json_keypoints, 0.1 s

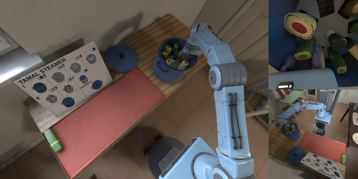R 591 -387 976, -9 9 -99, 78 63 -2, 42. Base. Camera 457 237 1655, 23 -30 -93, -65 -76 8
{"arm": {"points": [602.5, -397.9, 1094.6, 567.0, -406.7, 976.2, 615.5, -367.6, 975.1]}, "base": [0.0, 0.0, 0.000]}

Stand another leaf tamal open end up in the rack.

{"arm": {"points": [602.5, -397.9, 1094.6, 561.1, -411.5, 976.3, 621.4, -362.8, 975.0]}, "base": [-0.2, 0.0, 0.000]}
